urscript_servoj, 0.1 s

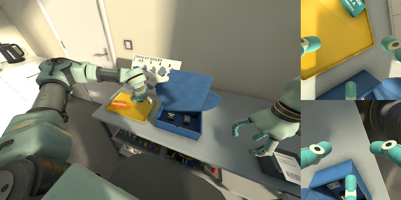R joints 126 48 -119 122 -98 92 91, 403 -234 1050, 0 0 -100, -61 80 0, 59, tips 0 -38 147, 33 19 147, -32 19 147. L joints 100 50 -104 117 -143 92 57, 544 268 980, 45 11 -89, 86 21 46, 90, tips 0 53 146, 46 -27 147, -46 -26 147. Torso joints 370. Base. Head 22 42. Camera 102 32 1411, 68 28 -67, 38 -92 0
servoj([2.2055, 0.8460, -2.0798, 2.1343, -1.7076, 1.6107, 1.5854]) # right
rq_move(149) # right
set_thumb([0.000, -0.038, 0.147]) # right
set_index([0.033, 0.019, 0.147]) # right
set_middle([-0.032, 0.019, 0.147]) # right
servoj([1.7439, 0.8805, -1.8144, 2.0381, -2.4892, 1.6140, 0.9883]) # left
rq_move(93) # left
set_thumb([0.000, 0.053, 0.146]) # left
set_index([0.046, -0.027, 0.147]) # left
set_middle([-0.046, -0.026, 0.147]) # left
set_torso([0.370])
set_base([0.000, 0.000, 0.0000])
set_head([0.3922, 0.7334])

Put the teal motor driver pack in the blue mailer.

servoj([2.2036, 0.8456, -2.0815, 2.1324, -1.7085, 1.6102, 1.5837]) # right
set_index([0.032, 0.019, 0.147]) # right
servoj([1.6938, 0.8780, -1.7959, 1.7765, -2.4348, 1.5190, 0.8739]) # left
rq_move(89) # left
set_thumb([0.000, 0.055, 0.146]) # left
set_index([0.047, -0.028, 0.147]) # left
set_middle([-0.047, -0.027, 0.147]) # left
